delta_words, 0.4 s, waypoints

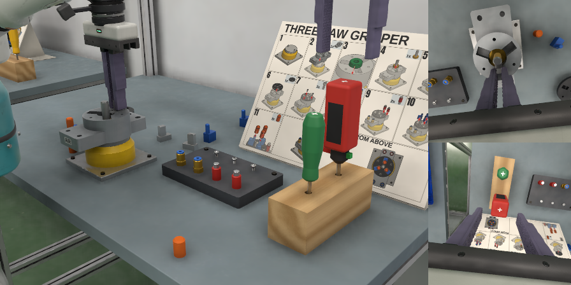R 192 135 712, 0 100 0, -70 0 71, 70. L -210 288 969, 0 100 1, -70 0 72, 9. Base. Camera 414, -1 37 93, 100 3 0

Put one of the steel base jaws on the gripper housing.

R right 0 tipaway 0 L left 3 down 3 near 3 ccw 1 close 9 B500500500
